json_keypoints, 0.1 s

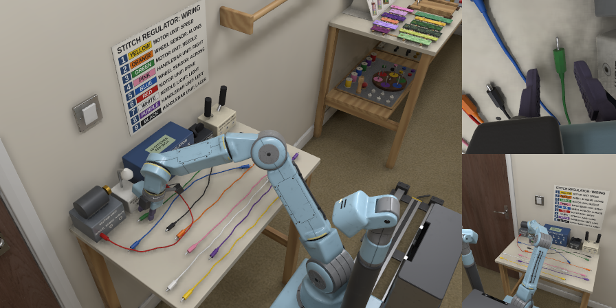R 598 202 880, 13 22 -97, 99 -11 11, 37. Base. Camera -134 749 1939, 44 -59 -67, -80 -59 -1
{"arm": {"points": [582.2, 175.0, 996.1, 569.4, 205.1, 877.1, 626.1, 198.8, 883.2]}, "base": [0.0, 0.0, 0.000]}

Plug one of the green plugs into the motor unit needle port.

{"arm": {"points": [583.0, 175.7, 990.1, 570.2, 205.7, 871.1, 626.9, 199.3, 877.2]}, "base": [0.0, -0.2, 0.000]}
